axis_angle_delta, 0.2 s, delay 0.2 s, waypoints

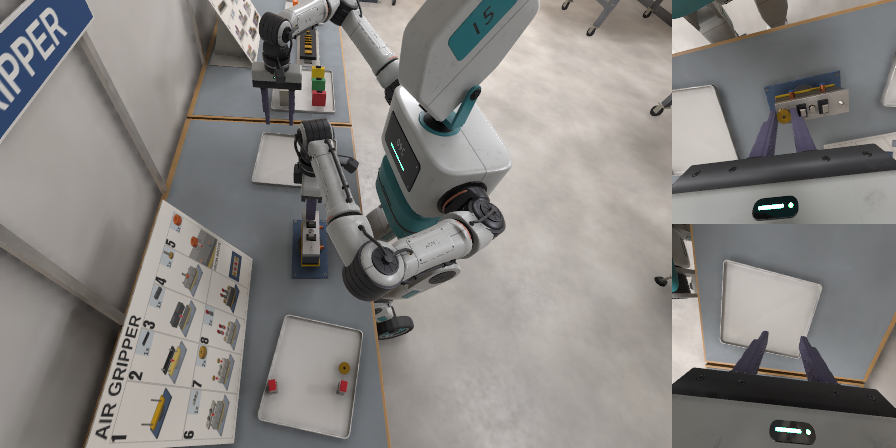R 419 -266 1029, 0 0 -100, 99 -17 0, 58. L 378 44 974, 0 0 -100, 24 97 0, 25. Base. Camera 499 542 1676, -21 -52 -83, -97 22 10

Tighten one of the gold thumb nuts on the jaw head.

right position: 0.0 0.0 0.1
left position: 0.0 0.0 -0.1; rotation: 0.00 0.00 -1.00 5.5; gripper: 3.2
base: 0.0 0.0 0.0
